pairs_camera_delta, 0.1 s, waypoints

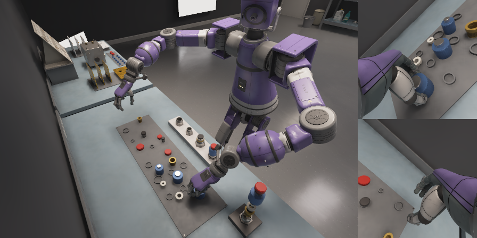R -286 -73 1058, 2 76 65, -72 46 -51, 50, tips 15 14 124, 24 79 125, 6 79 125, -10 40 66. L 86 299 811, 2 76 65, 95 -22 24, 44, tips 15 -16 125, 24 -75 126, 6 -75 125, -10 -40 65. Base. Camera 789, -2 -76 -65

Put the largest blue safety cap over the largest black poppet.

R: position x=+0 y=+0 z=+0 rotation rx=+0.0 ry=+0.0 rz=-0.3 grip=-1 thumb thumb_x=+0 thumb_y=+0 thumb_z=+0 index index_x=+0 index_y=+0 index_z=+0 middle middle_x=+0 middle_y=+0 middle_z=+0 ring ring_x=+0 ring_y=+0 ring_z=+0 | L: position x=+0 y=-9 z=-6 rotation rx=-0.1 ry=-0.4 rz=-0.5 grip=-16 thumb thumb_x=+3 thumb_y=-34 thumb_z=-10 index index_x=-2 index_y=+17 index_z=-4 middle middle_x=-1 middle_y=+16 middle_z=-6 ring ring_x=+0 ring_y=+0 ring_z=-2 | base forward=-1 left=+0 turn_left=+0.0
